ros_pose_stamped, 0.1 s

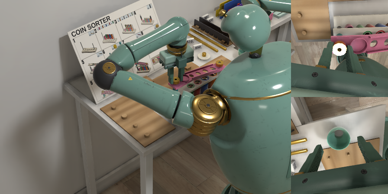R 443 -359 83, 0 0 -100, -100 0 0, 75. L 371 119 182, 0 -1 -100, -26 -97 1, 27. Base. Camera -604 1068 1241, 59 -49 -64, -64 -77 0
right_pose: {position: {x: 0.4426, y: -0.3593, z: 0.0831}, orientation: {x: -0.709, y: 0.705, z: 0.000, w: 0.000}}
right_gripper: {position: 0.0748}
left_pose: {position: {x: 0.3711, y: 0.1185, z: 0.1821}, orientation: {x: 0.991, y: -0.130, z: -0.001, w: 0.004}}
left_gripper: {position: 0.0274}
base: {forward: 0.0000, left: 0.0000, turn_left: 0.000}

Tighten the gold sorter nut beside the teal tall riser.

right_pose: {position: {x: 0.4424, y: -0.3592, z: 0.0832}, orientation: {x: -0.709, y: 0.705, z: -0.001, w: 0.000}}
left_pose: {position: {x: 0.3707, y: 0.1188, z: 0.1822}, orientation: {x: 0.960, y: -0.281, z: -0.001, w: 0.004}}
left_gripper: {position: 0.0248}
base: {forward: 0.0001, left: 0.0001, turn_left: 0.000}
